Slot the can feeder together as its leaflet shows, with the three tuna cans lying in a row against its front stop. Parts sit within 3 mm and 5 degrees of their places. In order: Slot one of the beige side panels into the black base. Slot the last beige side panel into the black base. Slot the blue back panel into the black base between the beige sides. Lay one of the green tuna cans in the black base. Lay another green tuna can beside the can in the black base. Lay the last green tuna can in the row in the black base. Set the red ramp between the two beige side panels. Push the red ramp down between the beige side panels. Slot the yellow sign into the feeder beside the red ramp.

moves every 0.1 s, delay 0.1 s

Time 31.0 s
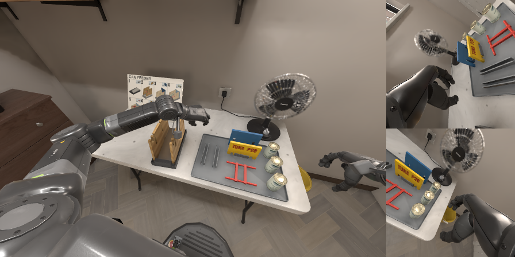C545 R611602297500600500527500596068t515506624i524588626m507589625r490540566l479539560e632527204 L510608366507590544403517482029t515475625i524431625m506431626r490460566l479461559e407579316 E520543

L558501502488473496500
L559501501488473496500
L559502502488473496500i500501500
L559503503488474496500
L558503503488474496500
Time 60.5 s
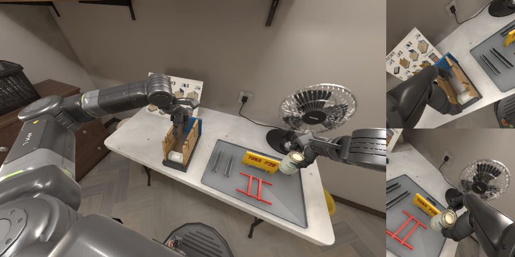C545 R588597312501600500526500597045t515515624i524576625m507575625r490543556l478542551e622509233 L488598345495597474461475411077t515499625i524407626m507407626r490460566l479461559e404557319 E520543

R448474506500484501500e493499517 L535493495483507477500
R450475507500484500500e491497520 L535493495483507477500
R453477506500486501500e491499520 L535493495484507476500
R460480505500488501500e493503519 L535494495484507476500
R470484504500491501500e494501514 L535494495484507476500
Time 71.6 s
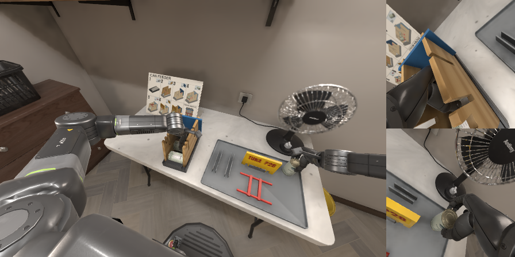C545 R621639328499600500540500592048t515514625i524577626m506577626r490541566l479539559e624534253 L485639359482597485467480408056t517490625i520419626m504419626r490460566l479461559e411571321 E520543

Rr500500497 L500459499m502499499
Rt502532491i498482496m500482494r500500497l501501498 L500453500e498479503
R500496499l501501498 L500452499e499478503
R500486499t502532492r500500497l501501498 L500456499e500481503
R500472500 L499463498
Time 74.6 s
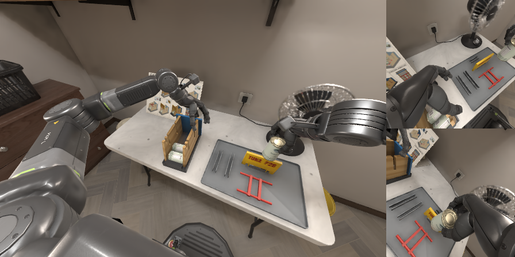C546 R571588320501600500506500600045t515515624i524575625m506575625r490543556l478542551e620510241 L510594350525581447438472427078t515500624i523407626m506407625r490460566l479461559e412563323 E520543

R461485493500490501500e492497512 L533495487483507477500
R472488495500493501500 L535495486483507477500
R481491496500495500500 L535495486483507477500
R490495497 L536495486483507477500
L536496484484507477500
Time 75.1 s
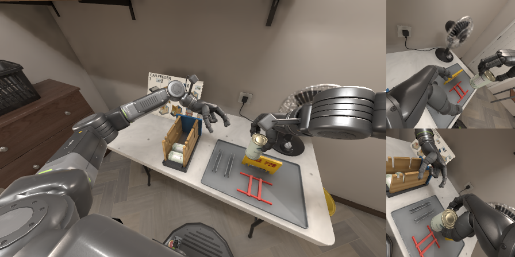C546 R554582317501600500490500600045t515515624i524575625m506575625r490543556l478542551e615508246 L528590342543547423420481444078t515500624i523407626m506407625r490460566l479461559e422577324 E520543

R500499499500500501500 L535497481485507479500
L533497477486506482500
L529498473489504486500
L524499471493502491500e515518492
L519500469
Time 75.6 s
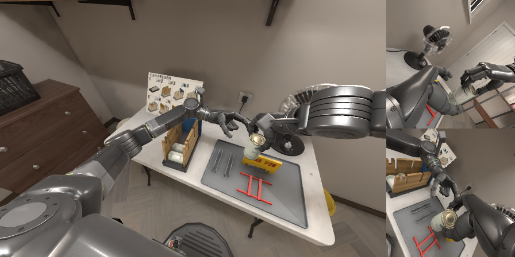C546 R553582317500600500489500599045t515515624i524575625m506575625r490543556l478542551e615507246 L545588332543511411410498456078t515500624i523407626m506407625r490460566l479461559e438594320 E520543

L516501469
L511501474500500500500
L508500482
L504500490
hold
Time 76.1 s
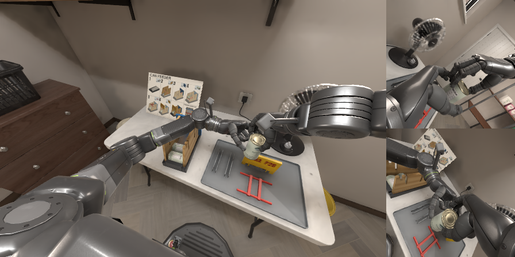C545 R553581317500600500489500599045t515515624i524575625m506575625r490543556l478542551e615507246 L552588319543507410410500457078t515500624i523407626m506407625r490460566l479461559e440598318 E520543

hold
L499499499
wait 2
Lt501491500i498506500m498508500
Lt502482500i498513500m498511500
Li498513500m498511500
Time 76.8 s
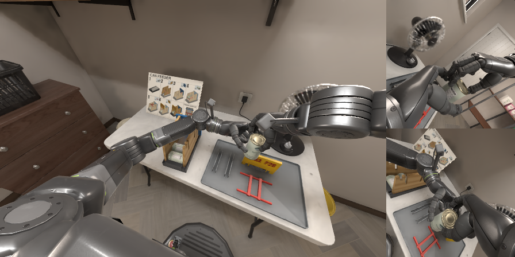C545 R553581317500600500489500599045t515515624i525575625m506575625r490543556l478542551e615507246 L553589318543507410410500457070t516496624i522410626m505411625r490460566l479461559e440599318 E520543

Li499512499m499510500
Lt501492500m500508500
Lt502489500i500505500
Lt502485499i500507500m500506500
Lt502483498i500509500m500509499
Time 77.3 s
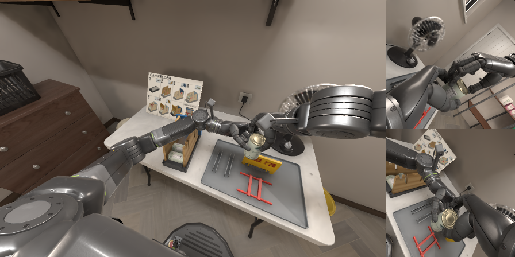C546 R553581317500600500489500599045t514515624i524575625m506575625r490543556l478542551e615507246 L553589318543507410410500457049t517486625i521422626m504421626r490460566l479461559e440599318 E520543

Lt501483498i500511499m500510498
Li499512498m500512497
Rt504527494i497486497m501486496 Lt500482498m501512497
Lt499481497m501512496
hold
hold
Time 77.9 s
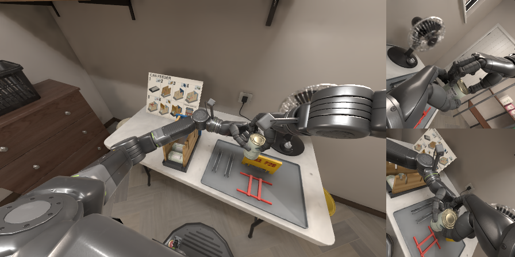C546 R553581317500600500489500599045t514515624i524575625m507575625r490543556l478542551e615507246 L553589319543507410410500457047t517486625i520424626m504424626r490460566l479461559e440599318 E520543

hold
L499499498
hold
hold
R500498499t504528494
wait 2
Rt502515498i499493499m500493498
Rt499500500i500499500m500499500 L499500499
Rt500499500i500501500m500501500
R500495499t500499500i500502500m500502500
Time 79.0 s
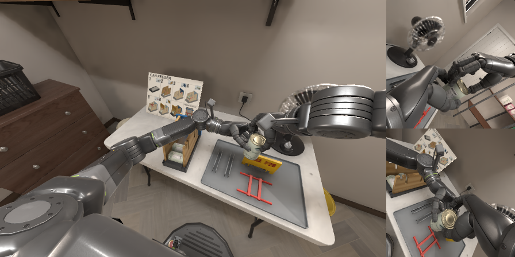C546 R553581317500600500489500599047t514513625i524575625m507575626r490543556l478542551e615507246 L553589318543507410410500457047t517486625i520424626m504424625r490460566l479461559e440599318 E520543

R500484499t500499500i500503500m500503500 L499501499
R504474496500501500500t500498500i500503500m500503500 L499502501
R518484486500504500500t500493500i500508500m500508500r500500503l500499503 L494502511
R535502474500508500500t501493500i500510500m500510500r500499504e523512465 L487501523
R544516468500510500500r500498507l501498506e529523460 L479501534504498504500
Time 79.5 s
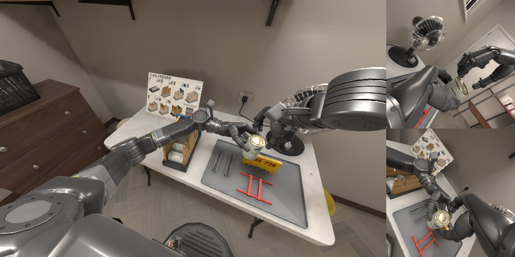C546 R556575315500600500492500600055t514510625i524580626m507580626r490543556l478541551e616505240 L552590320543507410410500457047t517487625i520425626m504424625r490460566l479461559e440599318 E520543

R546519466500510500500t500498500e528528456 L471500540508495509500
R545519467499510499500r500500504l500500503e526531454 L465500537513492514500
R545518466499510499500r500500502l500500502 L462500529517490518500
R544518467500511499500t500501500r500500502l500500502 L463500524519489520500
R544519467500511499500 L464500522519489520500e464460504
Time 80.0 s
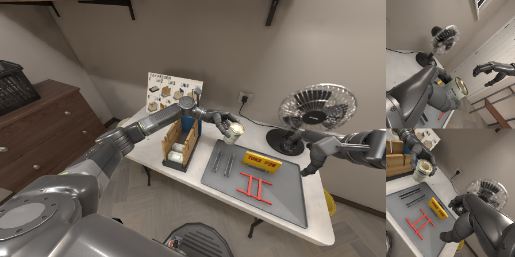C546 R579584299500600500509500600068t515504625i524588626m507588626r490541564l478540557e630520217 L538592338548529417415492447047t516487625i520425626m504424625r490460566l479461559e429588322 E520543

R545519468499510499500r500499502 L466500521519489520500
R546520468499510500500l500500501 L466501521519489520500
R544519469500510500500 L467501520519489520500
R544519469500510499500 L466502521519489521500
R541518470499509499500e478567461 L466501521520489521500
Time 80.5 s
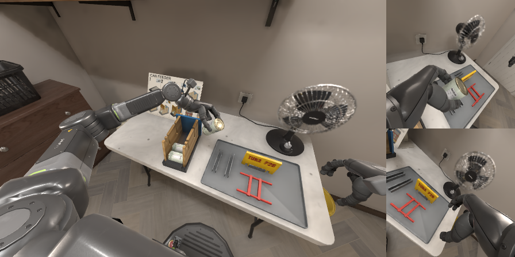C545 R602594284499600501527500596068t515505625i524588625m507588626r490540566l478539559e633552190 L520595350545569443432485428047t516487625i520425626m504424625r490460566l479461559e413570323 E520543

R536516474499508499500 L467502521519489520500
R528511480499507499500 L467503521519489520500
R519506487499505499500 L468504521519489520500
R509503494 L469504521519489521500
R503501498 L470504521518489520500
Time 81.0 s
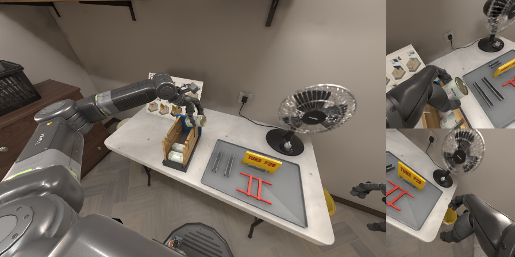C545 R618601272500600500539500592068t515505625i524588625m507588626r490540566l478539560e624576176 L503597362523595479453492412047t516487625i520425626m504424625r490460566l479461559e407561321 E520543

L473508519516490518500
L478513515514492515500e503498502
L486517509509496510500e502501501
L494515503
L498510500501500501500
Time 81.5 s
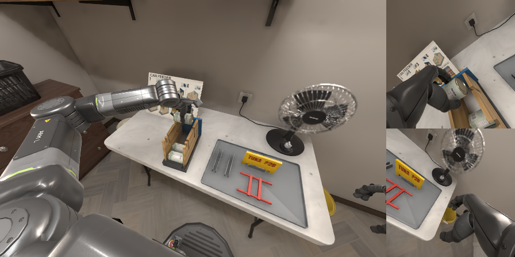C545 R619602272500600499540500592068t515505625i524588625m507588626r490540566l478539560e623577175 L490603371496600506467504406047t517487625i520425626m504424625r490460566l479461559e407559321 E520543

L499504500
hold
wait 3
R500499501 L500499500
L500499501
R500499501
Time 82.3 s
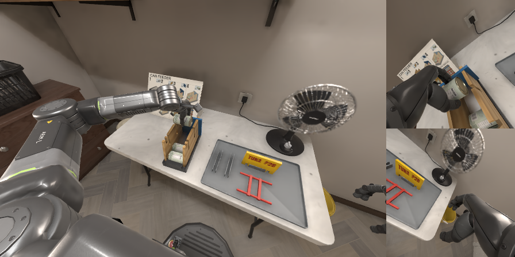C545 R619602272500600499540500592068t515505625i524588625m507588626r490540566l478539560e623577175 L490606371496600507467505406047t517487625i520425626m504424625r490460566l479461559e407560321 E520543

hold
hold
hold
L501509501500498502500
L502520502500496503500
L502533501500497503500
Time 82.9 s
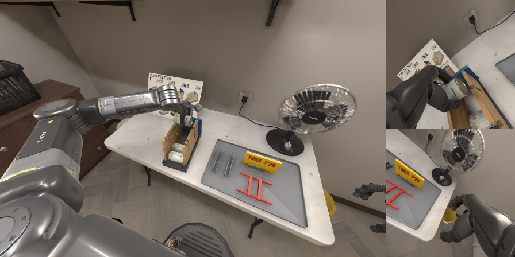C545 R619602272500600500540500592068t515505625i524588625m507588626r490540566l478539560e623576176 L490607372495600507468505405047t517487625i520425626m504424625r490460566l479461559e408560322 E520543

L500541501
L499545500e503517499
L498546500e503517498
R499499500 L498542500e504516498
L499538499e504516498
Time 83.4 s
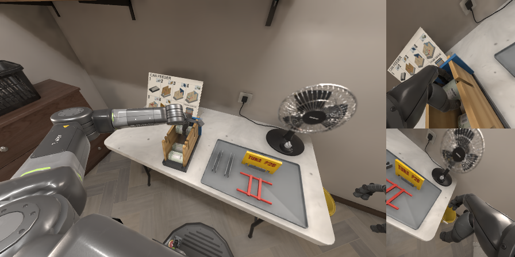C545 R619602272500600499540500592068t515505625i524588625m507588626r490540566l478539560e623576176 L490627372492599506471503404047t517487625i520425626m504425625r490460566l479461559e411568322 E520543

L500530499e504513499
L500522500
L500516500
L499514499
L500507499
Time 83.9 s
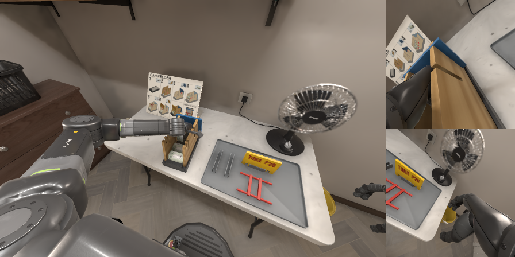C545 R619602272500600500540500592068t515505625i524588625m507588626r490540566l478539560e623576176 L490642372492599506471503404047t517487625i520425626m504425625r490460566l479461559e413575321 E520543

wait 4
L500501500
hold
hold
Lt498496499i501500500m500500501
L500500501t499499500i501500500m500501500
Lt500501500i500499500m500499500
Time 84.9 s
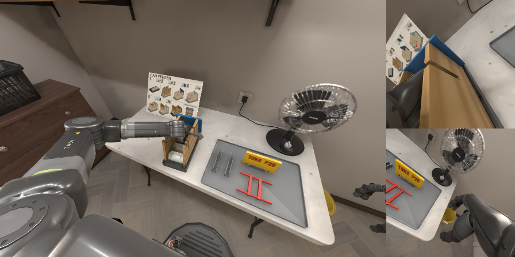C545 R619602272500600500540500592068t515505625i524588625m507588626r490540566l478539560e623576176 L490644372492599507471504404048t516487625i520425625m504424625r490460566l479461559e413576321 E520543

L499498501
L499490500t501501500i499498500m500498500
L499482500t500501500i499497500m500498500
L500476500t500505500i500493500m500494500
L500474500t499503500i502493500m501493500
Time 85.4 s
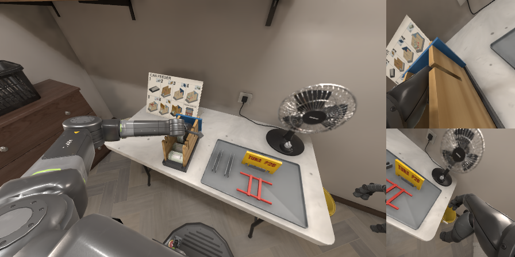C545 R619602272500600500540500592068t515505625i524588625m507588626r490540566l478539560e623576176 L490641372492599506471504404053t517490625i520422626m504422625r490460566l479461559e413574321 E520543

L499466500t499502499
L498460501t499499499i503497500m502497500e495481502
L499454501i502499500e496478503
L500453501m501499500e497478503
L500458500
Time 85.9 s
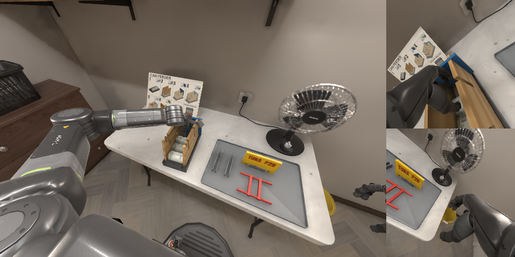C545 R619602272500600500540500592068t515505625i524588625m507588626r490540566l478539560e623576176 L490623372492599507471504404062t515492624i523415626m506415625r490460566l479461559e410567322 E520543

L500464500
L500473500
L499482500
L499491500
hold
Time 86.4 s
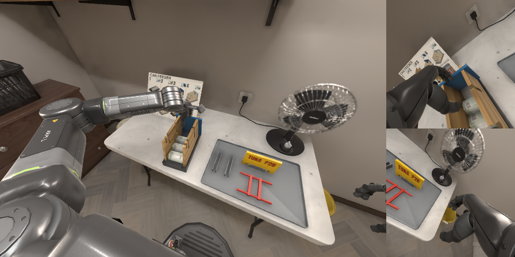C545 R619601272500600500540500592068t515505625i524588625m507588626r490540566l478539560e623576176 L490607372492599506471504405062t515492624i524415626m506415625r490460566l479461559e410560323 E520543

hold
hold
L507497495500504500500t500503500i500497500m500497500
L515495488500509500500
L527501479499516500500
L535511472499521499500e511504505
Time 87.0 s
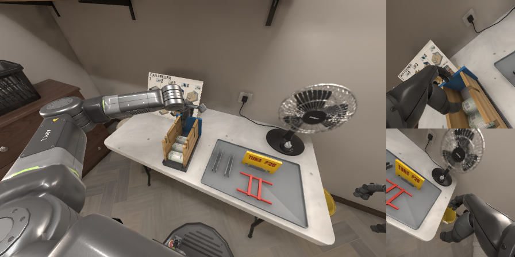C545 R619601272500600500540500592068t515505625i524588625m507588626r490540566l478539560e624576176 L493605370492599507465504406066t515494624i524413626m506413625r490460566l479461559e411560323 E520543

L539517469498523499500e514506506
L540516468498524499500e517507507
L540516469498524500500e521509508
L540516469499524499500e523508508
L540516469499524499500e523509507
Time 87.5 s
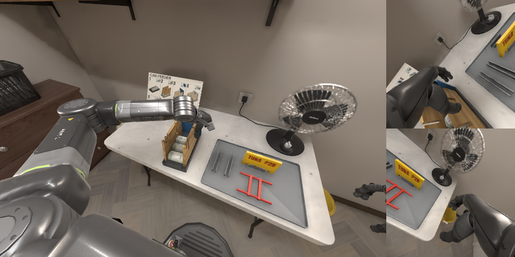C545 R619602272500600499540500592068t515505625i524588625m507588626r490540566l478539560e623576176 L512612355495600507432501427067t515494624i524412626m506412625r490460566l479461559e418563327 E520543

L539516469499524499500
L540516468498525499500
L540517468498524499500
L540517468498524499500
L540517468499524499500e536506505
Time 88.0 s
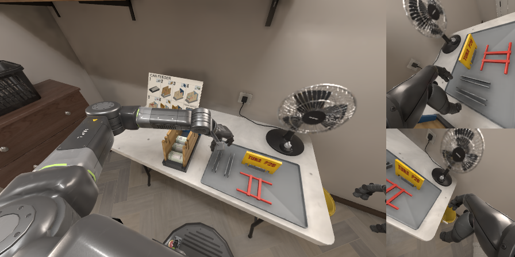C545 R619602272500600500540500592068t515505625i524588625m507588626r490540566l478539560e623576176 L533621339498600506408501462067t515494624i524412626m506412625r490460566l479461559e432568330 E520543

L540516469499524499500e538506503
L539516469499524499500e540508501
L539516469498524499500e542509498
L539516469498524499500
L540515469499524499500
